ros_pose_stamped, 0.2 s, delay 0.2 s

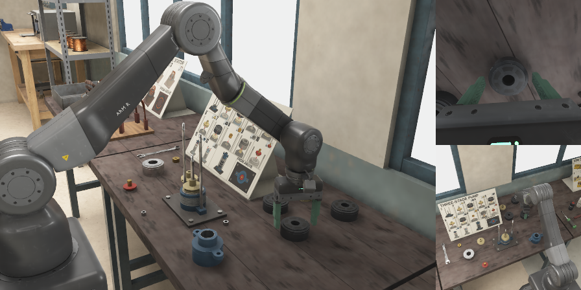R 661 -94 38, 0 -1 -100, -93 37 0, 88. Base. Camera 32 -769 606, 47 80 -37, 86 -51 0
pose: {position: {x: 0.6609, y: -0.0942, z: 0.0375}, orientation: {x: 0.562, y: -0.827, z: 0.001, w: 0.003}}
gripper: {position: 0.0876}
base: {forward: 0.0000, left: 0.0000, turn_left: 0.000}

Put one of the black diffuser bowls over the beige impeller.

pose: {position: {x: 0.6611, y: -0.0942, z: 0.0320}, orientation: {x: 0.562, y: -0.827, z: 0.001, w: 0.001}}
base: {forward: 0.0000, left: -0.0001, turn_left: 0.000}
